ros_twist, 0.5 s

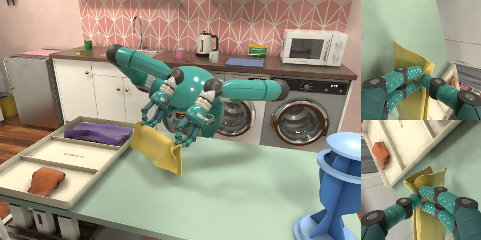R 531 -48 952, 58 -36 -73, -62 38 -69, 0, tips 0 -8 144, 12 6 145, -12 7 145. L 645 130 952, 58 -37 -72, 61 -39 69, 0, tips 0 7 143, 12 -7 145, -12 -9 146. Base. Camera 1433 367 1408, -88 -26 -41, -29 96 1

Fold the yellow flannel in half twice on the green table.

right_twist: {linear: {x: 0.022, y: -0.008, z: 0.002}, angular: {x: 0.00, y: 0.00, z: 0.00}}
right_gripper: {position: 0.000}
right_thumb: {thumb_x: 0.000, thumb_y: 0.000, thumb_z: 0.000}
right_index: {index_x: 0.000, index_y: 0.000, index_z: 0.000}
right_middle: {middle_x: 0.000, middle_y: 0.000, middle_z: 0.000}
left_twist: {linear: {x: 0.022, y: -0.008, z: 0.003}, angular: {x: 0.00, y: 0.00, z: 0.00}}
left_gripper: {position: 0.000}
left_thumb: {thumb_x: 0.000, thumb_y: 0.000, thumb_z: 0.000}
left_index: {index_x: 0.000, index_y: 0.000, index_z: 0.000}
left_middle: {middle_x: 0.000, middle_y: 0.000, middle_z: 0.000}
cmd_vel: {linear: {x: 0.000, y: 0.000}, angular: {z: 0.000}}
